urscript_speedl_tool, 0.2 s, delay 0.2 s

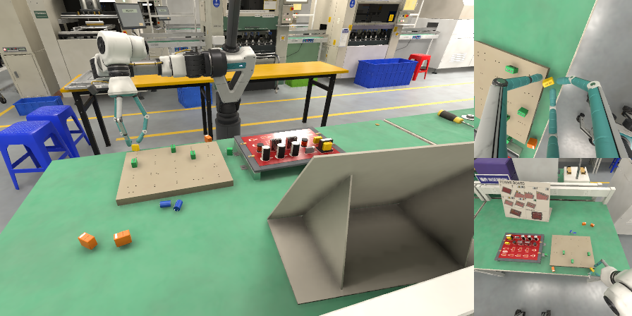R -348 371 713, 7 96 -26, -5 26 96, 30, tips 0 -33 200, 13 8 199, -14 8 200. Base. Camera 398, 0 53 85, 100 0 0

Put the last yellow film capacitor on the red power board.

speedl(in_tool([0.002, 0.007, -0.008, 0.00, 0.01, 0.30]), a=5)
rq_move(207)
set_thumb([0.000, 0.000, 0.000])
set_index([0.000, 0.000, 0.000])
set_middle([0.000, 0.000, 0.000])
set_base([0.000, 0.000, 0.00])
